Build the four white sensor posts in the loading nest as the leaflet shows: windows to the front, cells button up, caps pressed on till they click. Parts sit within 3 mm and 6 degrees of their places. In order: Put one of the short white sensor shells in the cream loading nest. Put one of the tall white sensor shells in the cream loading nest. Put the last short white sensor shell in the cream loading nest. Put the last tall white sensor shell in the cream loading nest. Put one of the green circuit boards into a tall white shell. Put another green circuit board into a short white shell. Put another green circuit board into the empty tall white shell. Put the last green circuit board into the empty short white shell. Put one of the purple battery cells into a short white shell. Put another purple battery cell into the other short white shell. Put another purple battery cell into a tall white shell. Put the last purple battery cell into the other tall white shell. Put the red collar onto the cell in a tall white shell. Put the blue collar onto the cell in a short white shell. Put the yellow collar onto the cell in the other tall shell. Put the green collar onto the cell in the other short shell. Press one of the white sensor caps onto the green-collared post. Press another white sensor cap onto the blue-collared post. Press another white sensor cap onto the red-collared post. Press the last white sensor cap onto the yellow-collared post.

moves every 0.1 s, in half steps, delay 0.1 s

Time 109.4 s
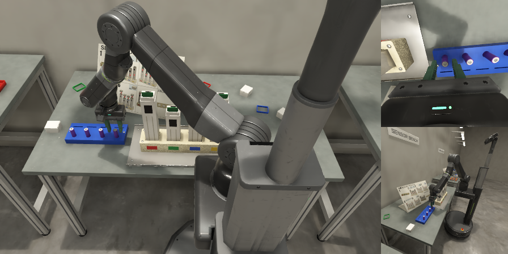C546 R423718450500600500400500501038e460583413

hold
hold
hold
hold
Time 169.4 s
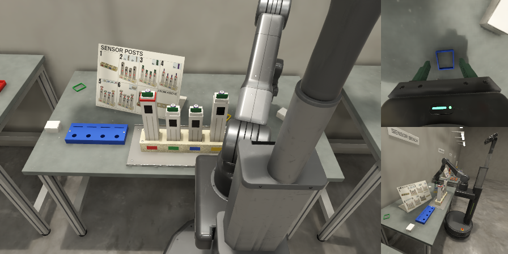C546 R593730505500600500517500599073e565593463

R499514499
R499508499
hold
hold
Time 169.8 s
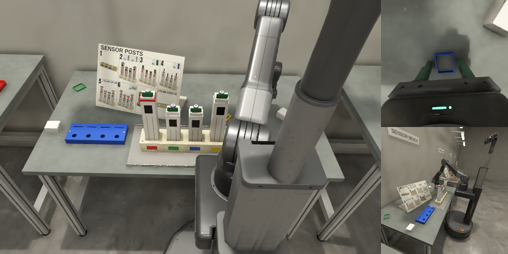C546 R593733505500600500517500599054e565596465

hold
R500498500
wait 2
R494480494
R486462489500498500500
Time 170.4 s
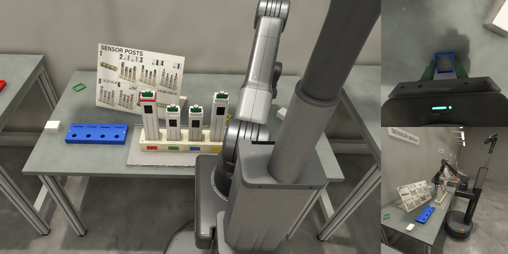C546 R593733505500600500517500599046e565596465

R469448478499498499500
R449440467496498499500
R426432459496496499500
R409430453494496497500
